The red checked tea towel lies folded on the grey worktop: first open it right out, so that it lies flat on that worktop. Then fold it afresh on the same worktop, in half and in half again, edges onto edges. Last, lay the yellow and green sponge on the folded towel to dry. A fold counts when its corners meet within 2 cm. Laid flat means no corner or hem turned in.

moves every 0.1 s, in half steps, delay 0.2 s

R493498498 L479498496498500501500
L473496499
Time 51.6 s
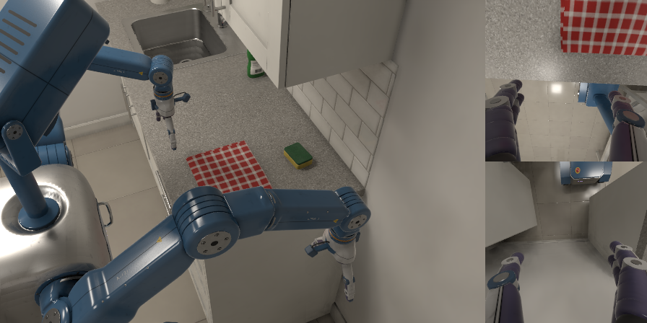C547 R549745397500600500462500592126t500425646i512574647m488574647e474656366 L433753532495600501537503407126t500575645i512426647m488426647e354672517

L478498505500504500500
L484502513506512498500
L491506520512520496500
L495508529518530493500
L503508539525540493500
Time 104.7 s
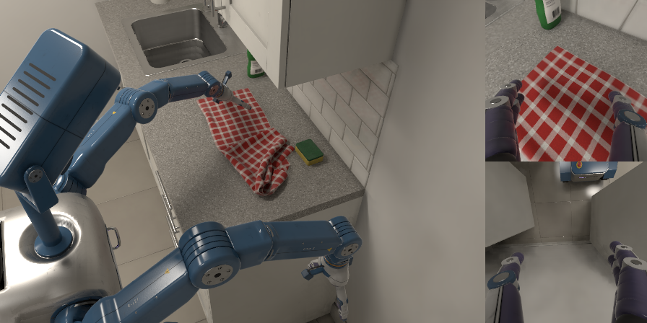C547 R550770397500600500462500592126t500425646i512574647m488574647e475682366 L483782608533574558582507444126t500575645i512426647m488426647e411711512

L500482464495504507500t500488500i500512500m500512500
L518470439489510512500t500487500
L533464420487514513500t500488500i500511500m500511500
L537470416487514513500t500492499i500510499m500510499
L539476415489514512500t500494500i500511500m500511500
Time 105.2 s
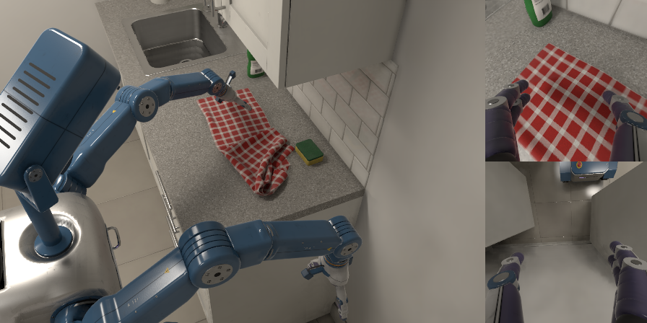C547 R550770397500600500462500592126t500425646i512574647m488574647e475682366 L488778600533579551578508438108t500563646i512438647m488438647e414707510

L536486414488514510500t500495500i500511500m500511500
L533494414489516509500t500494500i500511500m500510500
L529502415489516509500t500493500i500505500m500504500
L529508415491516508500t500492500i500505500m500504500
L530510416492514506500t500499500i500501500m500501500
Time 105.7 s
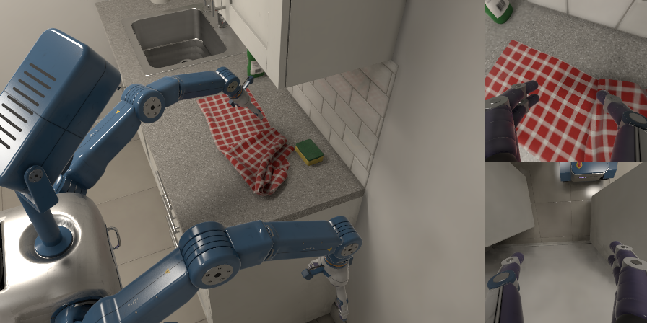C547 R550770397500600500462500592126t500425646i512574647m488574647e475682366 L502774580533586540568508427085t500554646i512452647m488452647e420701503

L529514418492514506500t500497501i500507500m500507500
L527516419492514506500t500498500i500501500m500502500
L524520419492514506500t500498500i500501500
L524522419492514506500t500489499i500506499m500506499
L525528416495514507500t500498500i500499500m500499500
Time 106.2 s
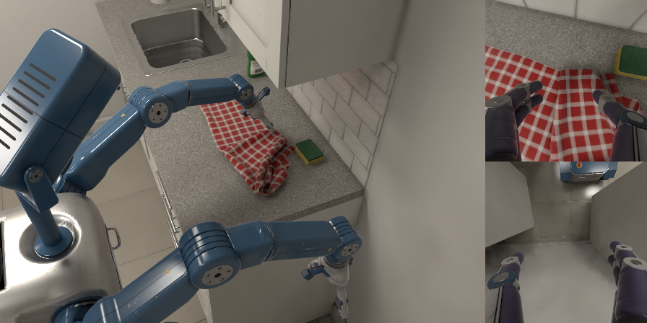C547 R550770397500600500462500592126t500425646i512574647m488574647e475682366 L514774562535588531558507418076t500549646i512456647m488456647e427700495

L524532419495514507500i500498500m500498500
L516534431495510507500t500503500
L506530444495508507500
L491526463
L477524478
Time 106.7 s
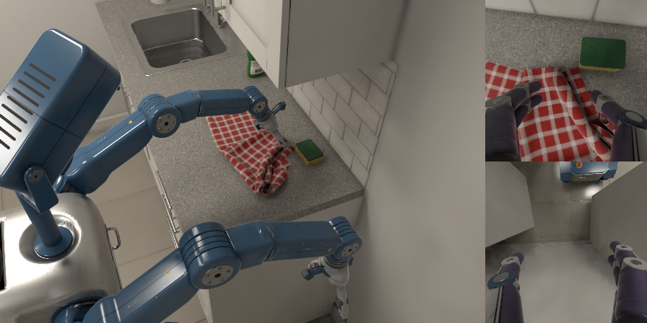C547 R550770397500600500462500592126t500425646i512574647m488574647e475682366 L525777547536590526548506413074t500546646i512455647m488455647e433702488

hold
hold
hold
hold
L472524487499494506500t500489500i500511500m500511500
L471526490501490504500t500494500i500505500m500504500
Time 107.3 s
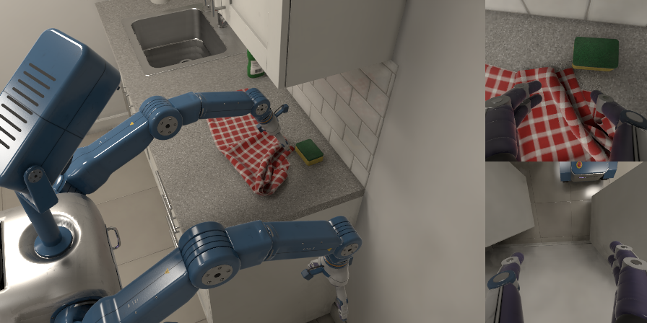C547 R550770397500600500462500592126t500425646i512574647m488574647e475682366 L526777546536590526548506412075t500546646i512455647m488455647e433702488

L471530490505484503500t500496500m500504500
L470532491507480502500t500495500i500505500m500505500
L472536491505480503500
L474536493503484503500
L477538493501488502500t500492498i500507499m500507499
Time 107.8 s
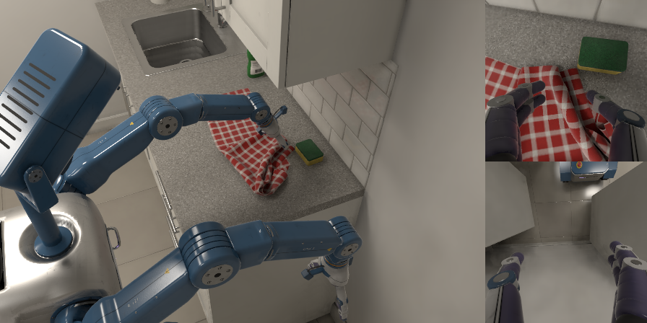C547 R550770397500600500462500592126t500425646i512574647m488574647e475682366 L524779547534588534558509419059t500538646i512462647m488462647e434701486

L477538493498490501500t500499500i500501500m500501500
L478542492t500501500
L480542491498494504500
L480540491m500499500
L478534489
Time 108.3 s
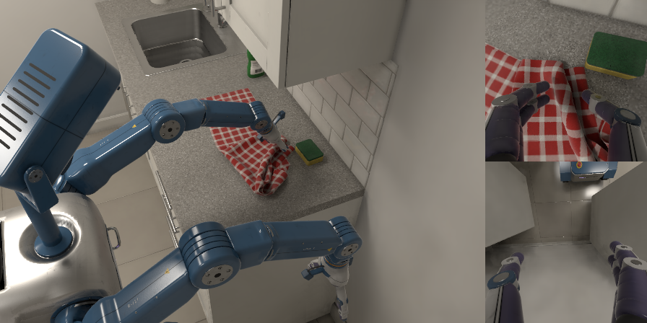C547 R550770397500600500462500592126t500425646i512574647m488574647e475682366 L524786548531587538565509424051t500534645i512466647m488466647e436705486

L477526488
hold
hold
hold
Lt500495500i500505500m500505500
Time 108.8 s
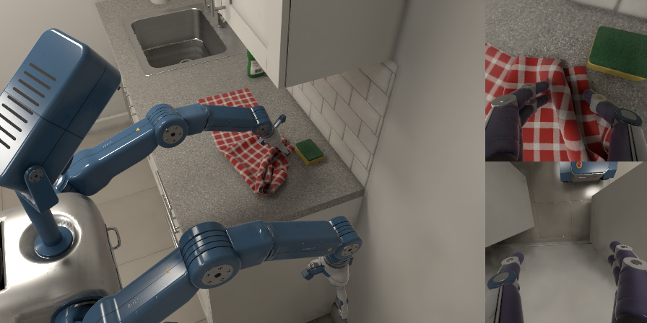C547 R550770397500600500462500592126t500425646i512574647m488574647e475682366 L525789549531587539566509425052t500535645i512466647m488466647e437708486

hold
Lt500495500i500505500m500505500
Lt500495500i500505500m500505500
Lt500495500i500505500m500505500
Lt500495500i500505500m500505500
Lt500495500i500505500m500505500
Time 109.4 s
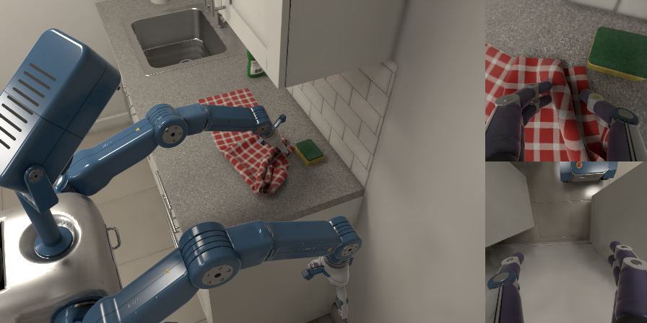C547 R550770397500600500462500592126t500425646i512574647m488574647e475682366 L525789549531587539566509425040t500529645i512472647m488472647e437708486

Lt500495500i500505500m500505500
Lt500495500i500505500m500505500
Lt500495500i500505500m500505500
Lt500495500i500505500m500505500
Lt500495500i500505500m500505500
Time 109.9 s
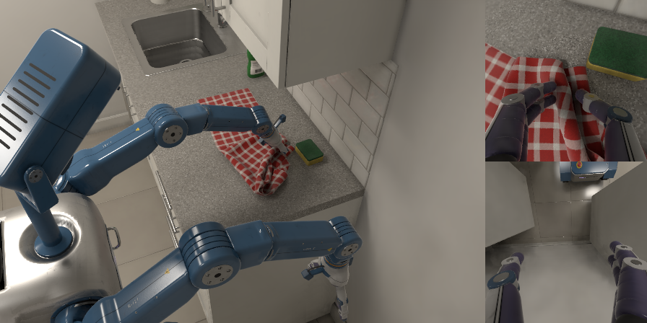C547 R550770397500600500462500592126t500425646i512574647m488574647e475682366 L525789549531587539566509425026t500522645i512479647m488479647e437708486

Lt500495500i500505500m500505500
Lt500495500i500505500m500505500
Lt500495500i500505500m500505500
Lt500495500i500505500m500506500
Lt500495500i500506500m500506500
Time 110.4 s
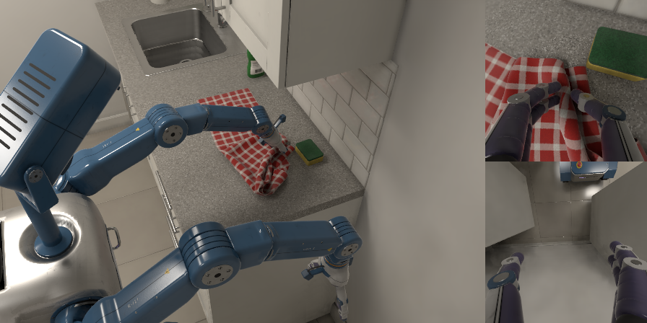C547 R550770397500600500462500592126t500425646i512574647m488574647e475682366 L525789549531587539566509425012t500514645i512486647m488485647e437708486

Lt500495500i500506500m500506500
Lt500495500i500506500m500506500
Lt500495500i500506500m500506500
Lt500494499i500506499m500507499
Lt500493499i500507499m500508499
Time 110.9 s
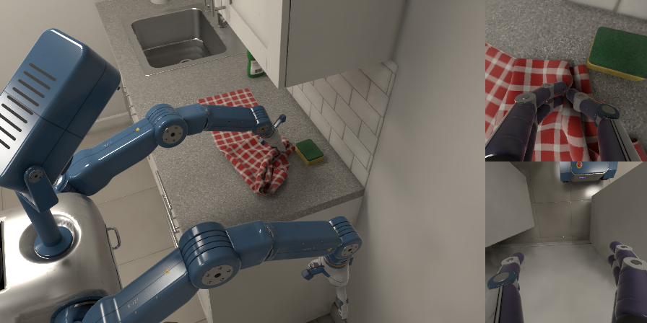C547 R550770397500600500462500592126t500425646i512574647m488574647e475682366 L525789549531587539566509425000t500508646i512493647m488492648e437708486

Lt500492496i500507497m500508496
Lt500485493i500512495m500513494
Lt500480489i500517492m500517491
Li500516492m500517492
hold
hold
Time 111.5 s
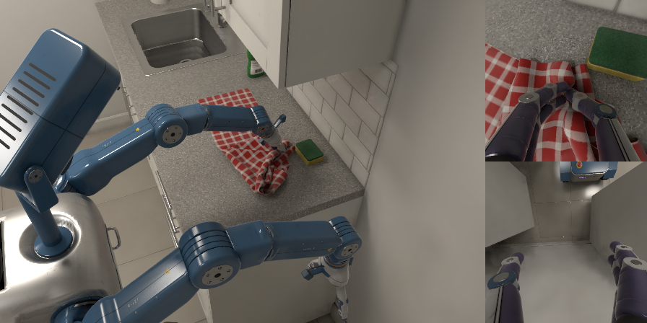C547 R550770397500600500462500592126t500425646i512574647m488574647e475682366 L525788549531587539566509425000t500507647i512495648m488494648e437708486

L472510484
L471500483497498505500
L469486481495498507500
L468478480
L467474478493500508500
L467476478493500508500
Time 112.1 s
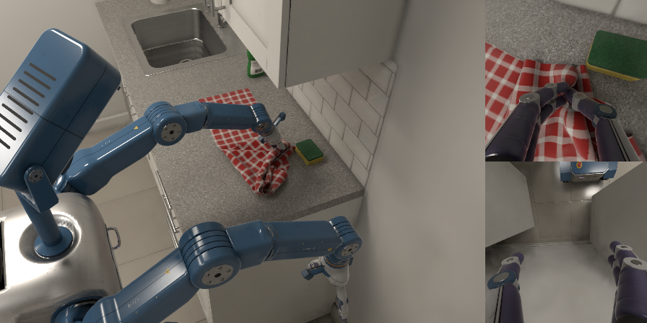C547 R550770397499600500462500592126t500425646i512574647m488574647e475682366 L524784548531587538566509426000t500507646i512496648m488494648e435703486

L468474480493500508500
L467478478493500508500
L469486481
L473490483
L476504486497500505500
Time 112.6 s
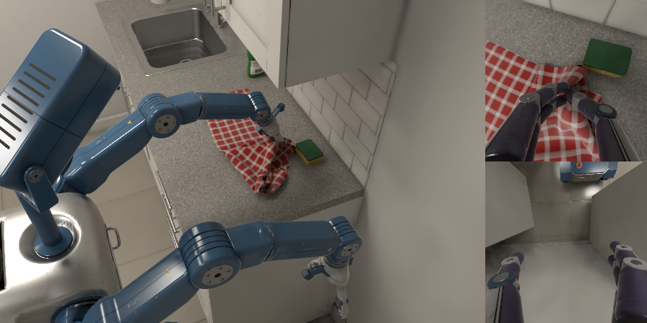C547 R550770397499600500462500592126t500425646i512574647m488574647e475682366 L522773545529589535566508425000t500507646i512496648m488494648e432695485

hold
hold
hold
hold
hold
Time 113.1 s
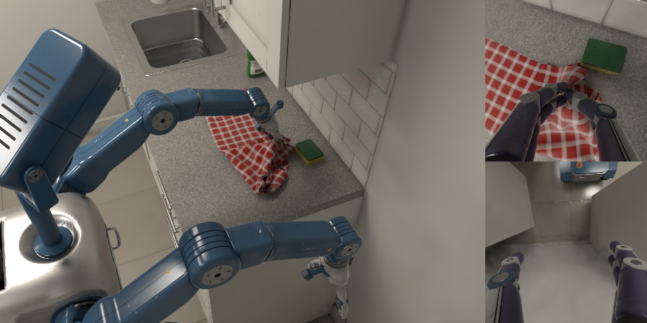C547 R550770397499600500462500592126t500425646i512574647m488574647e475682366 L521771545529590534566508425000t500507646i512496648m488494648e432694485

L482510491
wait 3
L476498486497502505500
L469482481495504507500
L459464474493506508500
L449456469492506509500
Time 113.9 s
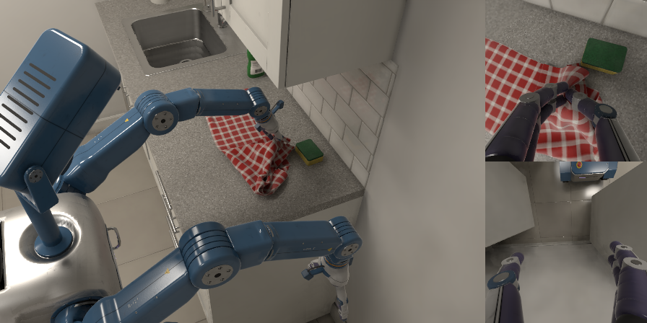C547 R550770397499600500462500592126t500425646i512574647m488574647e475682366 L520770544528590533565508424000t500507646i512496648m488494648e431692484

L443458464490508510500
L440466461490508510500
L440472461490506510500
L443472461490506510500
L446474462490506510500
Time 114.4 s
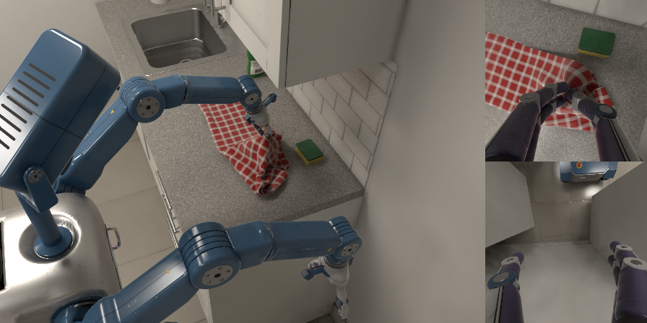C547 R550770397499600500462500592126t500425646i512574647m488574647e475682366 L510759536524594525559506419000t500507646i512496648m488494648e421678482

L445476460489506509500
L442480460491506508500
L440482458492506509500
L440486458492504509500
L440490458492504509500
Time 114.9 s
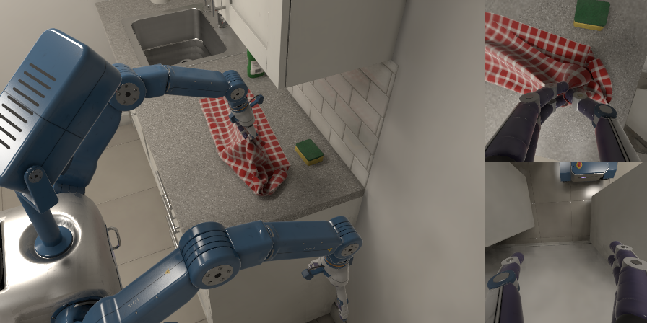C547 R550770397499600500462500592126t500425646i512574647m488574647e475682366 L496754526519597516554504416000t500507646i512496648m488494648e411668480

L440498461492506509500
L440504461493506511500
L439512462493504511500
L439518462493504511500
L440524464495504509500
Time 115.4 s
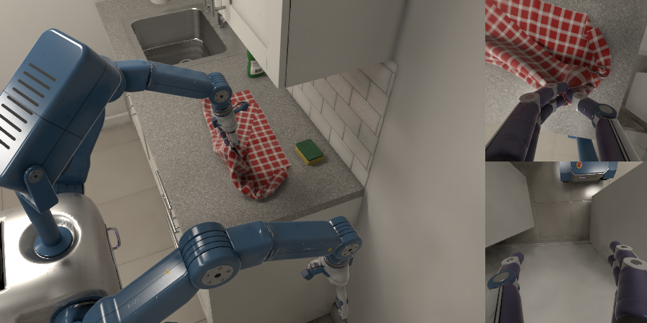C547 R550770397499600500462500592126t500425646i512574647m488574647e475682366 L482754515512599510549503413000t500507646i512496648m488494648e401662478

L440528464495504509500
L443530464493504508500
L447530466495506507500
L448532467497506505500
L449538469497504505500
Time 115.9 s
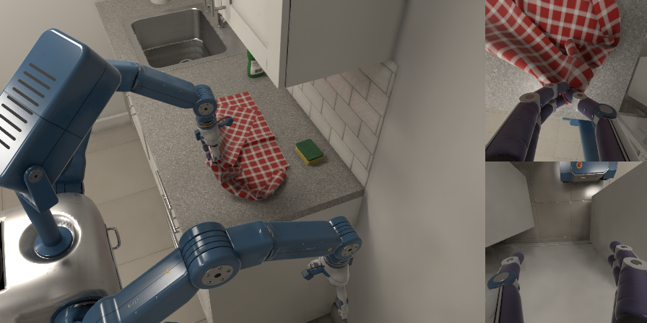C547 R550770397499600500462500592126t500425646i512574647m488574647e475682366 L468761506505600504545501411000t500507646i512496648m488494648e395659478

L452542472497504505500
L453548474497504505500
L454554475497504503500
L457556478497504503500
L463548483500504503500
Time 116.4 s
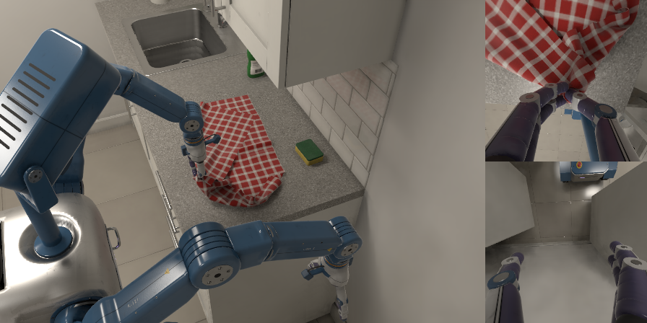C547 R550770397499600500462500592126t500425646i512574647m488574647e475682366 L457772498501600501541501409000t500507646i512496648m488494648e392660481

L473534489
L481518492500502500500
hold
L491498502
hold
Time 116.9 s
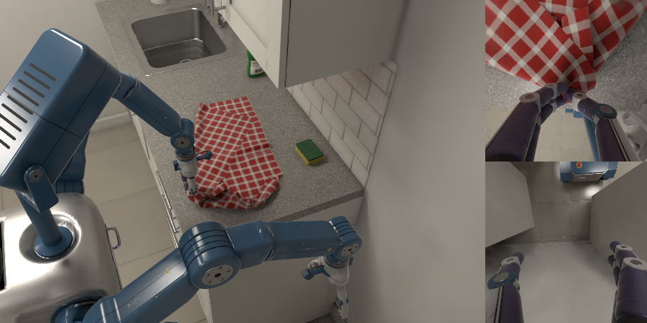C547 R550770397499600500462500592126t500425646i512574647m488574647e475682366 L451782495500600500538500408000t500507646i512496648m488494648e393662484

hold
hold
hold
L492506499
L490514498
L489520496
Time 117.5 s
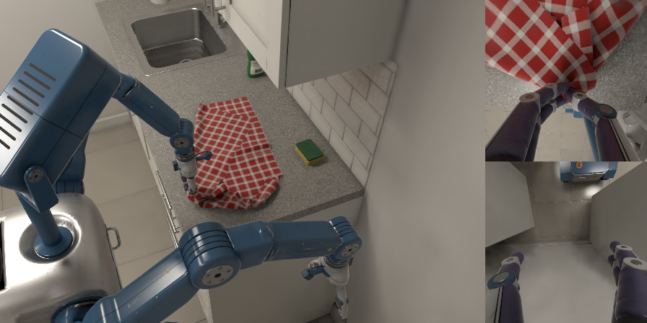C547 R550770397500600500462500592126t500425646i512574647m488574647e475682366 L451782495501600500538500408000t500507646i512496648m488494648e393662484

L490518498
L492512499
hold
hold
hold
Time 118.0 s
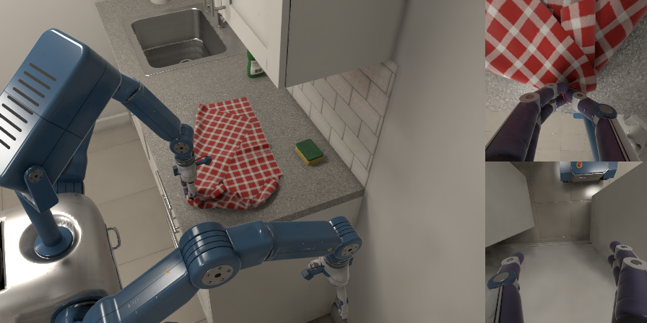C547 R550770397500600500462500592126t500425646i512574647m488574647e475682366 L451786494500600500538500408000t500507646i512496648m488494648e396663484

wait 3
L493500503
hold
hold
L491498502
Lt500481491m500516493
Lt500492495i500505496m500506496
Lt500512499i500486499m500487499
Lt500522499i500478499m500481499
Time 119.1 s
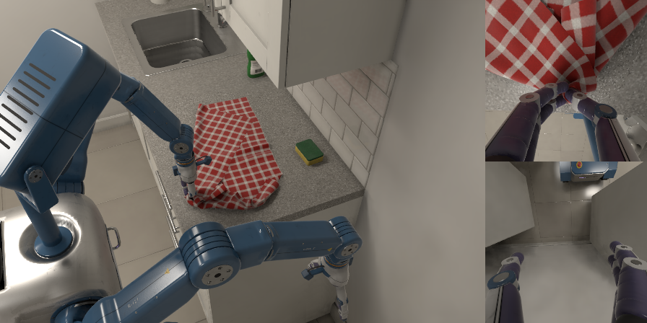C547 R550770397499600500462500592126t500425646i512574647m488574647e475682366 L451786494500600500538500408000t500507646i512496648m488494648e396663485

Lt500523500i500478499m500473499
Lt500520500i500479500
Li500488500m500488500
hold
Lt500502500
